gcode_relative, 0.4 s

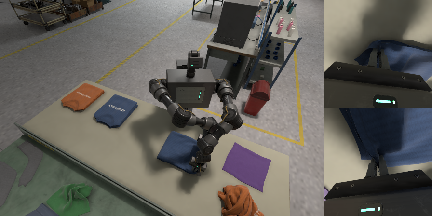R 392 102 839, -9 -7 -99, -44 -89 10, 9. L 581 10 839, -6 -12 -99, -44 -89 14, 8. Base. Camera 1107 -249 2016, -70 3 -72, 2 100 2

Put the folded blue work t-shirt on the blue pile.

T1 G91 G1 X-0.1 Y-1.1 Z4.0 A0.0 B0.0 C0.0 S6.6
T2 G91 G1 X-0.4 Y-0.5 Z3.2 A-0.1 B0.3 C0.1 S7.6
